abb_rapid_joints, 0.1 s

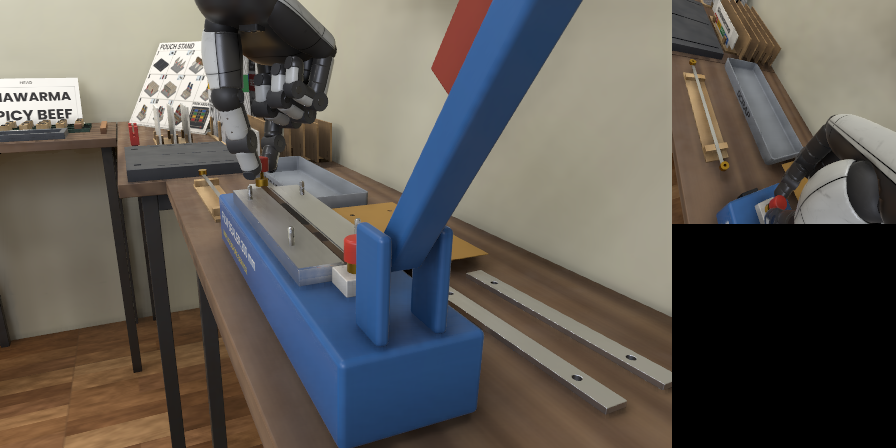R joints 10 -8 104 11 73 -79, 547 32 105, 0 0 -100, 77 63 0, 2, tips 22 51 176, 22 84 178, 10 64 90, -15 60 80, -32 59 72. Torso joints 203. Base. Camera 411 -507 205, 37 88 -31, 92 -39 0
MoveAbsJ [10.0,-7.8,103.7,11.2,72.8,-79.2], vmax, fine, tool0;
g_MoveTo 1.6;
Set_thumb [21.5,51.0,176.3];
Set_index [22.3,83.7,177.6];
Set_middle [9.5,64.0,89.5];
Set_ring [-14.6,60.2,79.6];
Set_little [-31.7,59.3,71.9];
Set_torso [202.8];
Set_base [0.0,0.0,0.0];

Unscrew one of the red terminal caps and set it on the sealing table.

MoveAbsJ [10.0,-7.6,103.1,11.0,73.2,-79.1], vmax, fine, tool0;
g_MoveTo 0.0;
Set_thumb [23.3,62.8,173.0];
Set_index [24.2,73.2,174.9];
Set_middle [9.5,64.0,89.4];
Set_ring [-14.9,60.6,79.5];
Set_little [-31.2,59.2,71.8];
Set_base [-0.1,0.1,0.0];
